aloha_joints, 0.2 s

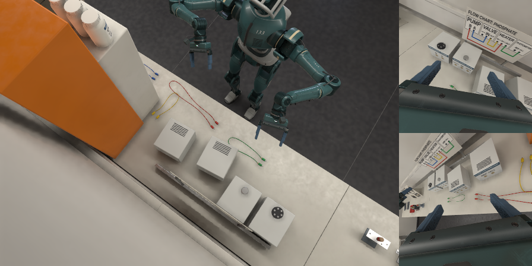R joints 97 40 -65 113 -98 73 72, 483 -42 415, 54 53 -66, 24 -84 -48, 110. L joints 125 74 -104 100 -119 73 53, 554 482 409, 73 35 -59, 43 -90 0, 110. Torso joints 505. Base. Camera 997 526 1711, -18 -23 -96, -69 72 -5
[2.178, 1.284, -1.814, 1.742, -2.083, 1.275, 0.917, 1.00, 1.701, 0.690, -1.133, 1.965, -1.711, 1.274, 1.249, 1.00, 0.505, 0.000, 0.000, 0.000]

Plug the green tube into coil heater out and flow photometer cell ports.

[2.179, 1.284, -1.813, 1.742, -2.082, 1.275, 0.916, 1.00, 1.748, 0.629, -1.212, 1.942, -1.850, 1.348, 1.227, 1.00, 0.504, 0.000, 0.000, 0.000]
